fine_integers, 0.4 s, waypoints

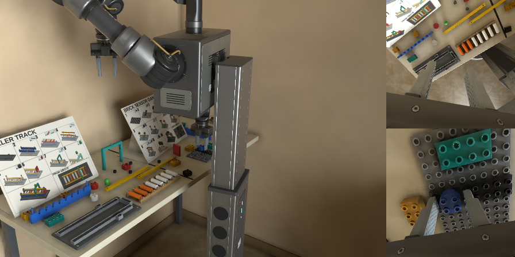R 154 -408 31, 0 -1 -100, -98 22 0, 41. L 371 98 511, 0 0 -100, -87 -49 0, 46. Base. Camera -477 1355 855, 34 -87 -36, -93 -37 2
15368,-40812,3144,19608,-24459,133,4120,37076,9850,51132,27083,-15888,27,4631,0,0,0

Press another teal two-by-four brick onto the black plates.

15945,-40901,5810,19608,-24458,134,4120,37589,11452,49189,27685,-14823,25,4631,-1,-4,-6
